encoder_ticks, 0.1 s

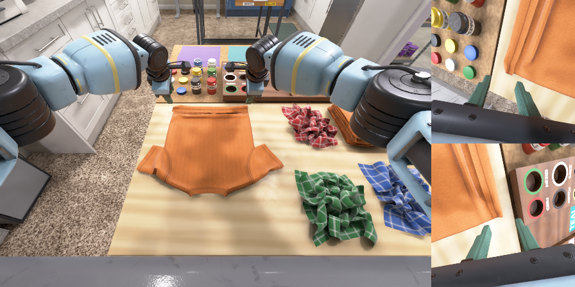R joints 117 9 -100 45 82 -63 -50, 746 -126 858, 38 0 -92, 92 0 38, 45. L joints 119 16 -102 50 84 -62 -52, 746 172 861, 38 0 -92, -92 0 -38, 45. Torso joints 379. Base. Head 0 53. Camera 198 0 1273, 61 0 -80, 0 -100 0
3381,2156,909,2560,2981,1326,1476,45,3397,2230,887,2618,3001,1343,1455,45,379,0,0,2048,2048,2648

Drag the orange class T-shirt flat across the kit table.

3383,2157,911,2562,2983,1321,1475,45,3397,2230,889,2617,3004,1338,1453,45,379,0,0,2048,2048,2649
